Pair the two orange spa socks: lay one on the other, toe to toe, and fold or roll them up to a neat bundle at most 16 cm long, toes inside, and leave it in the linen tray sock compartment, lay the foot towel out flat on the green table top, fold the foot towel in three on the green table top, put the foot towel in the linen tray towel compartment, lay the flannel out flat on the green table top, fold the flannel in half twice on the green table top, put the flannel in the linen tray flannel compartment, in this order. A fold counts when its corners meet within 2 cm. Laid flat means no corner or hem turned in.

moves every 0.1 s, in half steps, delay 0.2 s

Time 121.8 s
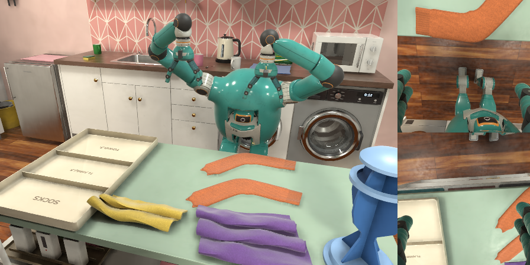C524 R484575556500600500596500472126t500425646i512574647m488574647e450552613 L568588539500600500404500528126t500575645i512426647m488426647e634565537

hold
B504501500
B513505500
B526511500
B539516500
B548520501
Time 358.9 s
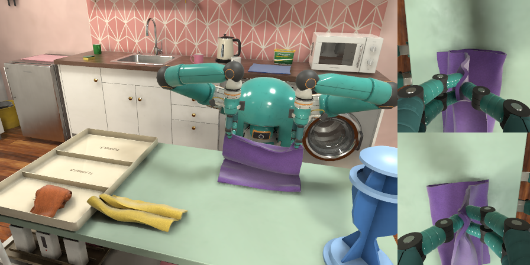C524 R531609495501600502526498597000t500492643i512508644m488508644e470566536 L589614483500600501474501403000t500505642i512492644m488492644e662569488

R513488546 L513494542
R510490543 L512496539
R509494536 L507498530
R506500523 L504500520
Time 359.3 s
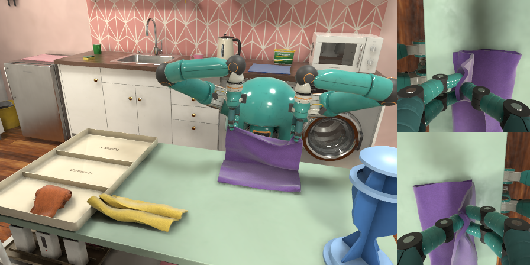C524 R533606506500600502526498597000t500492643i512508644m488508644e469564539 L592612492500600501474501403000t500505642i512492644m488492644e665567490

R501508507 L502506505503500499500
R495514491e497502501 L498512495
R493524479 L496518485
R493530470 L495524478
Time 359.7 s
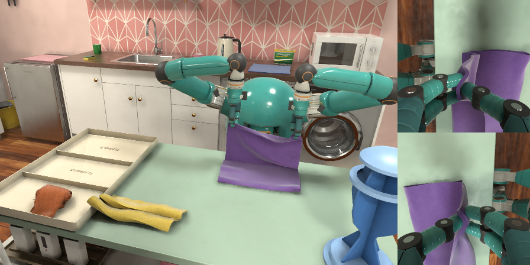C524 R535606511501600502526498597000t500492643i512508644m488508644e468563540 L593612497500600502474502403000t500505642i512492644m488492644e666566491

R491538464 L493530472
R490540462 L493532468
R489542459 L492534467
R488542456 L492534467e495510493
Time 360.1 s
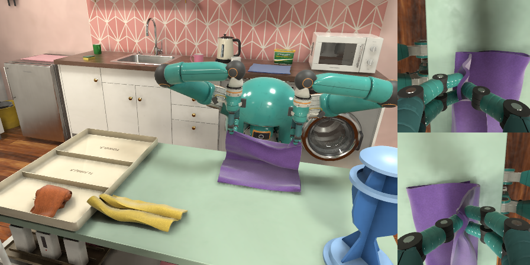C524 R533612505501600503526497597000t500492643i512508644m488508644e468566538 L592617493501600503475503403000t500505642i512492644m488492644e665569489

R487542458 L491534469
R488540461 L491534469
R490542462 L491534469
R490542462 L492532467
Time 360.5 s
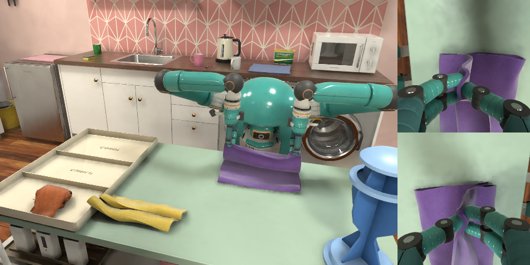C524 R531622496501600503526497597000t500492643i512508644m488508644e468572535 L590625485501600503475503403000t500505642i512492644m488492644e664572487

R489538463e503514488 L492530471
R493532470 L493524479
R495526478 L496518485
R496518485 L497514488
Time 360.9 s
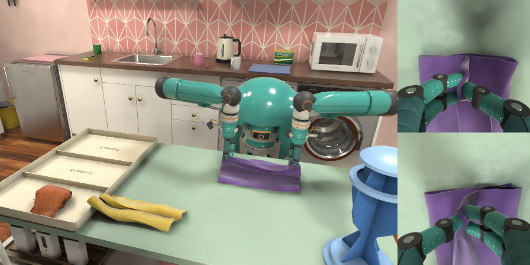C524 R528630488501600503526497597000t500492643i512508644m488508644e468576531 L588632479501600503475503403000t500505642i512492644m488492644e662575485

R497508492
L499502497
hold
hold
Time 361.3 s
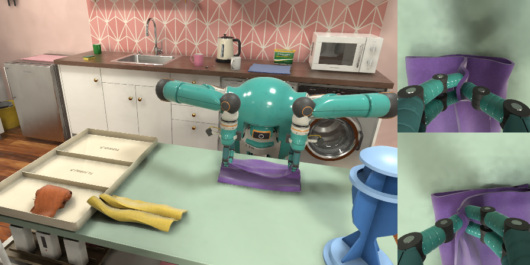C524 R528634484501600503526497597000t500492643i512508644m488508644e469578530 L588635476501600503475503403000t500505642i512492644m488492644e661577484

hold
R498500495 L500500496
R495500491 L498500490
R493504488 L495502482
R492506485 L494504479
R491508482 L495506478
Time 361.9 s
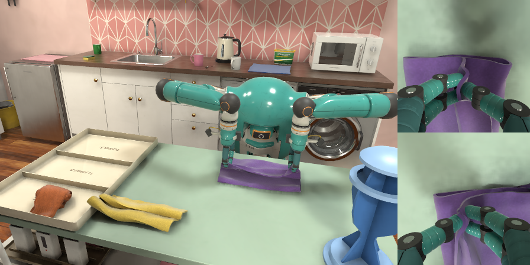C524 R527634483501600503526497597000t500492643i512508644m488508644e469578530 L588635475501600503475503403000t500505642i512492644m488492644e661577484

R493508483 L496508480
R494510484 L497510483
R494514486 L496512485
R495516488 L497516488
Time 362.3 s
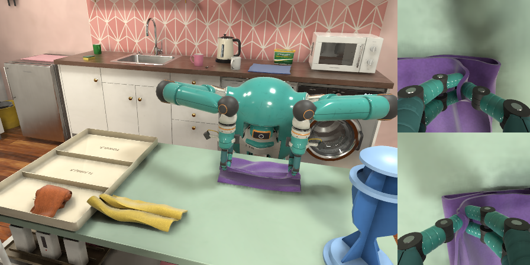C524 R525636480501600503526497597000t500492643i512508644m488508644e470579528 L586636470501600503474503403000t500505642i512492644m488492644e659578483

R495518491 L498520490
R496516494 L499518493
R497512496 L500514496
hold
